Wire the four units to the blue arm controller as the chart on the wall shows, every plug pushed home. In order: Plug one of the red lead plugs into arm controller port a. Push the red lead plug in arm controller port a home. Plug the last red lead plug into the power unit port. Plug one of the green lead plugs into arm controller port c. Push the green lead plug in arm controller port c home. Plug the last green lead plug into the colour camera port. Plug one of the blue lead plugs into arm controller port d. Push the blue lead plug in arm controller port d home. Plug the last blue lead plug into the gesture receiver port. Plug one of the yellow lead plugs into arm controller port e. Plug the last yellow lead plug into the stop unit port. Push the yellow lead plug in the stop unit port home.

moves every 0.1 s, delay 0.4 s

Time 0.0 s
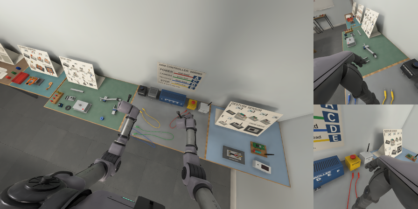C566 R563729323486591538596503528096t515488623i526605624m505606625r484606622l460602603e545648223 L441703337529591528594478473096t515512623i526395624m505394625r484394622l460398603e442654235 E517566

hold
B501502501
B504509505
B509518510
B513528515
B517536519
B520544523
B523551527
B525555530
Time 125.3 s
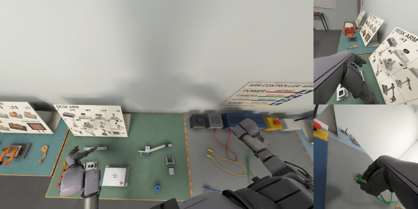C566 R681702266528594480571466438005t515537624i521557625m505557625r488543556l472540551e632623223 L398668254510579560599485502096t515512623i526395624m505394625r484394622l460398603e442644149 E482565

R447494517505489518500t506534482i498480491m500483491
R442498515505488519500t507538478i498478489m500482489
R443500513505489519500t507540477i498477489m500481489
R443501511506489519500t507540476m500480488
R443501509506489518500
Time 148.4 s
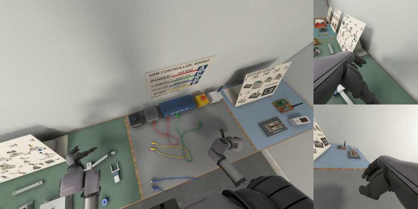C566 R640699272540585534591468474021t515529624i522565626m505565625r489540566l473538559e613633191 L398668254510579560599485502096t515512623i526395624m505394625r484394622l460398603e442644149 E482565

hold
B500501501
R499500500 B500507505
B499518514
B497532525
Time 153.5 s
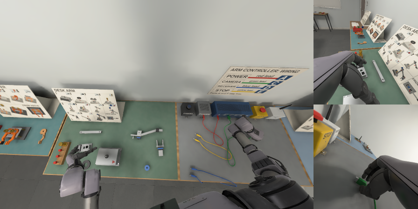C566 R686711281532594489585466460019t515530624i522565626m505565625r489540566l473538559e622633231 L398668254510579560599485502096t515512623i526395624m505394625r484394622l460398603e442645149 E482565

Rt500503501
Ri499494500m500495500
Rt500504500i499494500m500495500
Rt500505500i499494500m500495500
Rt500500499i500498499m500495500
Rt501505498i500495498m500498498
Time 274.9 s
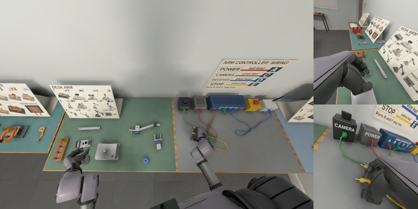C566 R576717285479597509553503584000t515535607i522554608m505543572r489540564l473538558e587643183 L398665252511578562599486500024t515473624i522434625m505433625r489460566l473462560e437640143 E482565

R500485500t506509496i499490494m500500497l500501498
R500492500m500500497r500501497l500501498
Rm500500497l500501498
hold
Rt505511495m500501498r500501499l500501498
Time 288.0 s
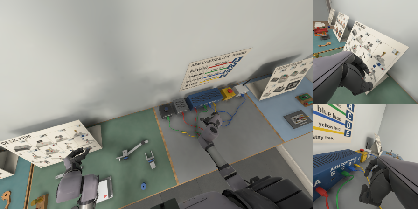C566 R602696312506587549584469545012t516528608i523565609m505544574r489540566l473537559e601645202 L398665251511578562599486500024t515473624i522434625m505433625r489460566l473462560e438640143 E482565

R464503475490472493500
R466503476488473495500
R468503477488474497500
R471503480489477498500
R475502483490480498500
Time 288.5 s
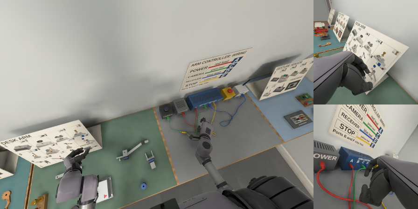C566 R583698298507589545545457578012t516528608i523565609m505544574r489540566l473537559e593642185 L398665251511578562599486500024t515473624i522434625m505433625r489460566l473462560e438640143 E482565

R479502486492483498500
R485501490495488498500
R493500495498494499500
R498500499499498500500
hold
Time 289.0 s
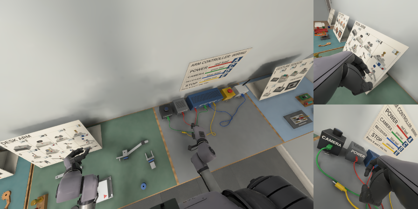C566 R567699286497596527506473596012t516528608i523565609m505544574r489540566l473537559e584638174 L398665251511578562599486500024t515473624i522434625m505433625r489460566l473462560e438640143 E482565

hold
R498503501497503502500
R495508502495507505500
R490513504491512509500
R487518504488516512500
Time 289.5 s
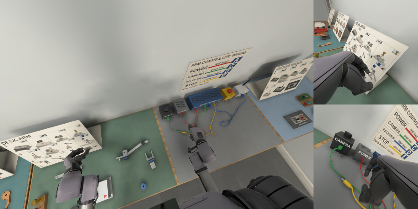C566 R564700284496597524498476597012t516528608i523565609m505544574r489540566l473537559e580638173 L398665251511578562599486500024t515473624i522434625m505433625r489460566l473462560e437640143 E482565

R486521504487517513500
R488522504488515511500
R493521502492509506500
R497518500
R499511495499500501500
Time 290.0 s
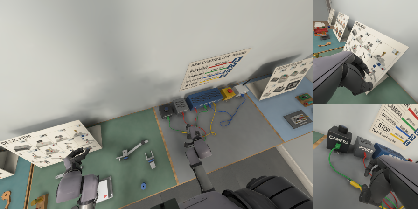C566 R559706285485598511519492598012t516528608i523565609m505544574r489540566l473537559e574642177 L398665251511578562599486500024t515473624i522434625m505433625r489460566l473462560e438640143 E482565

R500505491
R500502488500500500500
R499500487
R498500488
R499500490
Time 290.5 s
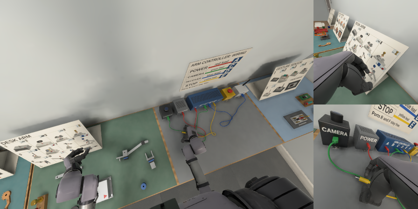C566 R556715285477597503530504595012t516528608i523565609m505544574r489540566l473537559e570645182 L398665252511578562599486500024t515473624i522434625m505433625r489460566l473462560e438640143 E482565

hold
R500500498
hold
hold
hold
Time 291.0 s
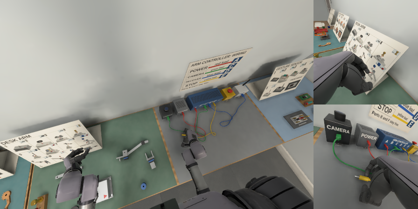C566 R556715279478597504530503595012t516528608i523565609m505544574r489540566l473537559e568643177 L398665251511578562599486500024t515473624i522434625m505433625r489460566l473462560e437640143 E482565

R500501501500497500500
R500501502500494500500
R501501504500491500500
R501502504500490500500
R501504503500493500500
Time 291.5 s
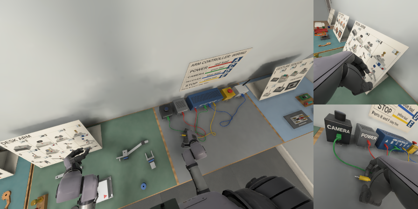C566 R556715279478597504530503595012t516528608i523565609m505544574r489540566l473537559e568642177 L398665251511578562599486500024t515473624i522434625m505433625r489460566l473462560e437640143 E482565

R500505501
R499504499
hold
Rt500500501i500500501
hold
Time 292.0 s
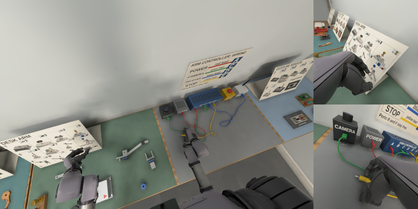C566 R556716280478597501517503599012t516528608i523565609m505544574r489540566l473537559e573643179 L398665252511578562599486500024t515473624i522434625m505433625r489460566l473462560e437640143 E482565

Rt500501501
Rt500504501i500496501
hold
Rt500504501i500496501
Ri500495500
R500503498t500502500
Ri500495500
Rt500503500i500495500
hold
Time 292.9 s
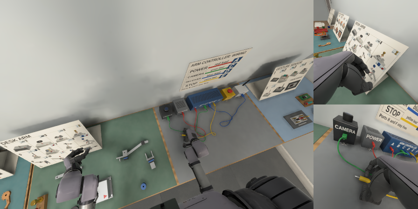C566 R556716280477597501517503599007t516531608i522562609m505544574r489540566l473537559e573644179 L398665252511578562599486500024t515473624i522434625m505433625r489460566l473462560e437640143 E482565

Rt500500501i500498500
Rt500508496i499491495m500500499r500500499l500500499
Rt502518491i499483489m500500497r500500497l500500497
Rt503525485i498477482
R500499499t504523487i498478484m500500497r500500497
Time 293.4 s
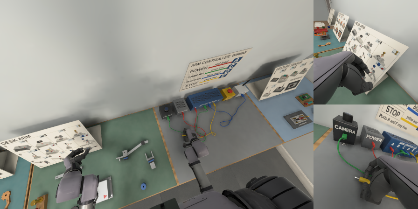C566 R556716281477597501517503599002t516533608i522557610m505544574r489540566l473537559e573644179 L398665252511578562599486500024t515473624i522434625m505433625r489460566l473462560e437640143 E482565

R501495499500500500500m500500497r500500497l500500498
R501487500t507521489i499480486m500500497l500500498
R501480500t507517492i499483489m500500497r500500497l500500498
R500481500t507512494i499487492m500500497r500501497l500500498
R500487500t506510496i499490494m500500497l500501498
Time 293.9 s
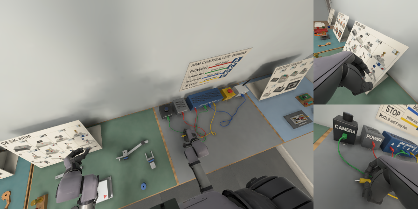C566 R556716280477597501517503599000t512537606i522554608m505544571r489540563l473537557e573644179 L398665252511578562599486500024t515473624i522434625m505433625r489460566l473462560e437640143 E482565

R499493501m500500497r500501497l500501498
Ri499489493m500500497r500501498l500501498
hold
R500500500
R501500499500501500500m500501499r500501499l500501499
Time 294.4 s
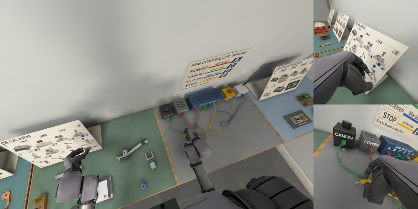C566 R556708280477597501517503599000t511537607i521554610m505544567r488541558l473538554e573642177 L398665251511578562599486500024t515473624i522434625m505433625r489460566l473462560e437640143 E482565

R506497496500506500500
R512494491500512500500
R521491484501520499500
R527488480501527499500
R529487478501530499500t505512494i499488492l500501500
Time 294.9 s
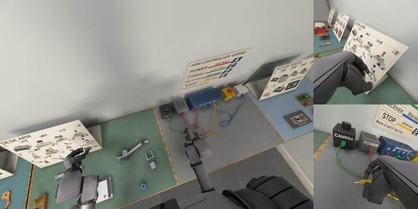C566 R556708280477597501518503598000t512536608i521554610m505544563r488542556l472539551e573642177 L398665252511578562599486500024t515473624i522434625m505433625r489460566l473462560e437640143 E482565

R529486479501531499500t505515492i499486490
R529487479501531499500t506517490i499484488
R528487480501530499500t507519489i499482486
R523489483500524499500t507521487i498480484
R516492488500517499500t508523485i498479482
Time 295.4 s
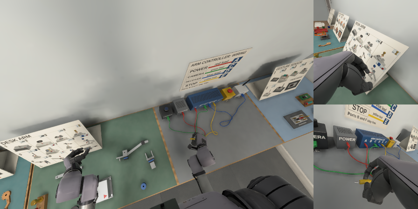C566 R570701271482597513562501579000t512536608i521554610m505545563r488543555l472540551e573634166 L398665251511578562599486500024t515473624i522434625m505433625r489460566l473462560e437640143 E482565

R509496494500510499500t508523486
Rt509521488i498480485
Rt509516492i499484489m500501499r500501499l500500499
Rt509511495i499488492m500501498l500501499
Rt509509496i499491493 B500499500
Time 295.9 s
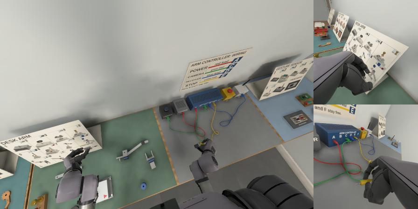C566 R581696263488597519586500551000t509538606i521553609m505545563r488543555l472540551e573631162 L398665251511578562599486500024t515473624i522434625m505433625r489460566l473462560e437640143 E482565

B499493500
Rm500499501r500500501l500499500 B498482500
B496467500
B495455501
B494446501
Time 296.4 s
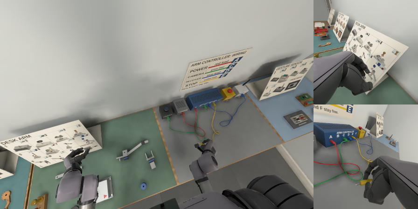C566 R581696263489598519587500549000t510537607i521554610m505546561r488544555l472541550e573631162 L398665251511578562599486500024t515473624i522434625m505433625r489460566l473462560e437640143 E482565

B493440500
B493437500
B493437500
B493441500
B494448500
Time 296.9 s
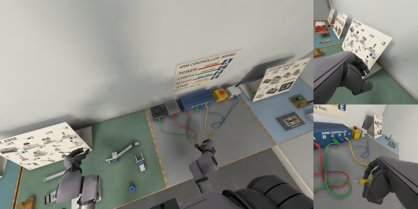C566 R581696263489598519587500549000t512537608i522554610m505545562r488544556l472540550e570631162 L398665251511578562599486500024t515473624i522434625m505433625r489460566l473462560e434640142 E482565

B495456501
B496468501
B498481500
hold
hold
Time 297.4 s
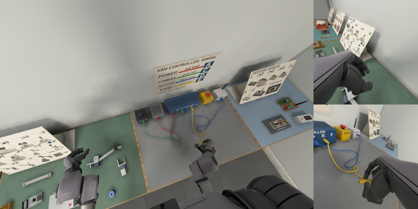C566 R581696263489598519587500550000t512537608i522554610m505545562r488544556l472540550e570631162 L398665251511578562599486500024t515473624i522434625m505433625r489460566l473462560e435640143 E482565

hold
hold
hold
hold
Rt504510495i499489493r500499500l500500501
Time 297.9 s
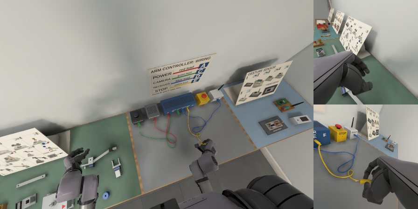C566 R581696263489597519587500550000t512537608i522554610m505545562r488544556l472540550e573631162 L398665252511578562599486500024t515473624i522434625m505433625r489460566l473462560e438640143 E482565

hold
hold
R503500507503503499500
R507500516506506497500
R513500529511511494500
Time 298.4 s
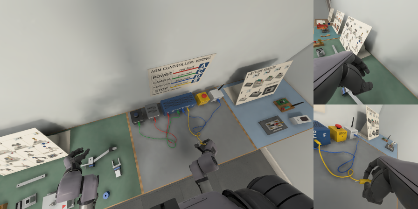C566 R581696263489598519587500550000t512537608i522554610m505545562r488543556l472540550e573631162 L398665251511578562599486500024t515473624i522434625m505433625r489460566l473462560e437640143 E482565

R518501540515516492500
R521502549517519493500
R523502553516519495500t504513493i499487491
R525504555514517500500t505516492i499485490
R526507555511514506500t506518490i499483488
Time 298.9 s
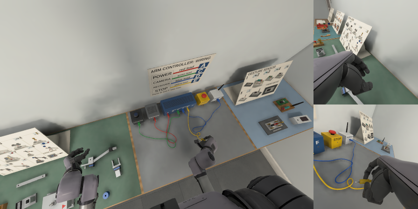C566 R586696272498595531592490538000t512537608i521554610m505545562r488543556l472540551e575635167 L398665251511578562599486500024t515473624i522434625m505433625r489460566l473462560e437640143 E482565

R528510556508510513500t507520489i499481486
R528511556505507518500t507522487i498479484
R527512553502505522500t508522486i498479483
R525512548501503522500
R519508535501501517500
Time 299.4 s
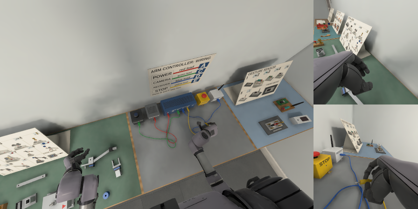C566 R600699304507584553599488504000t510538607i521554609m505545562r488543556l472540551e588649199 L398665251511578562599486500024t515473624i522434625m505433625r489460566l473462560e437640143 E482565

R511505522500501511500
R504503509
R501501502500500501500t513522487i498478482
Rt513518491i499481486l500500499
Rt512514494i499485490m500501499r500501499l500501499
